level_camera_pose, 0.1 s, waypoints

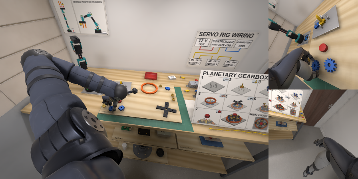R 534 277 -218, 0 100 0, 79 0 62, 96, tips 15 -12 123, 21 106 124, 4 106 125, -13 107 122, -28 104 102. L -143 520 447, -18 98 -11, 51 0 -86, 23, tips 15 -20 124, 16 -72 125, 7 -44 74, -10 -40 66, -22 -39 60. Base. Head 52 40. Camera 545, 0 64 77, 100 0 0
R633569196500600500579500562096t500500500i500500500m500500500r500500500l500500500 L464630362482598489551500414023t500500500i500500500m500500500r500500500l500500500 B500500500 E500500

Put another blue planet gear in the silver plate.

R634569195 L464630362482598489551500414006t500495499i500505499m500500499l500499499
